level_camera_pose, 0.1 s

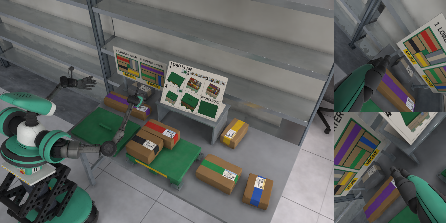R -280 1364 1565, -60 34 73, 71 64 28, 30, tips 56 104 74, 27 143 97, 4 153 102, -17 145 98, -40 123 85. L -563 1378 1712, 95 28 -11, 5 -51 -86, 30, tips 56 -104 74, 27 -144 97, 4 -153 102, -18 -144 97, -40 -123 85. Base. Camera 1643, -2 70 72, 100 3 0
R430841641440534573571564528030t500500500i500500500m500500500r500500500l500500500 L359844678595528489505449414030t500500500i500500500m500500500r500500500l500500500 B500500500

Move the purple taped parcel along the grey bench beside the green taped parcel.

R431843642440534573571564528029t501500500r500499500 L360846679595528489505449414030t501500500
